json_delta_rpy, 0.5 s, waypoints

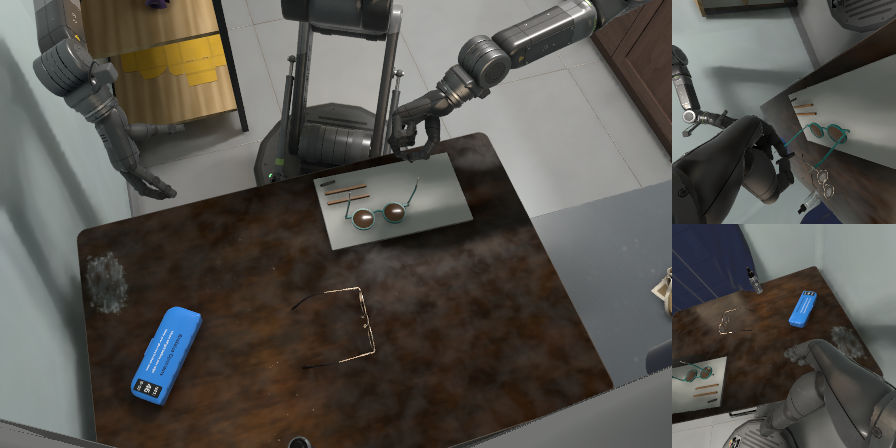R 477 -216 185, -29 68 -68, 93 4 -36, 96, tips 15 -12 123, 21 106 124, 4 106 125, -13 107 122, -28 104 102. L 381 196 143, 86 -7 -50, 25 92 30, 0, tips 18 -37 106, 19 -53 108, 7 -44 64, -10 -41 58, -22 -41 53. Base. Camera 966 149 1019, -44 -6 -89, -16 99 1

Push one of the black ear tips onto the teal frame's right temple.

{"right": {"position": {"x": 0.0, "y": 0.0, "z": -0.1}, "thumb": {"thumb_x": -0.1, "thumb_y": 0.0, "thumb_z": 0.0}}, "left": {"position": {"x": 23.5, "y": 19.3, "z": 35.7}, "rotation": {"roll": -16.5, "pitch": -19.8, "yaw": 20.0}, "thumb": {"thumb_x": 0.5, "thumb_y": -2.8, "thumb_z": -2.0}, "index": {"index_x": 0.7, "index_y": 3.2, "index_z": -2.3}, "middle": {"middle_x": 0.0, "middle_y": -0.1, "middle_z": 0.0}, "ring": {"ring_x": -0.2, "ring_y": -0.2, "ring_z": -0.2}, "little": {"little_x": 0.4, "little_y": 0.2, "little_z": 0.6}}}
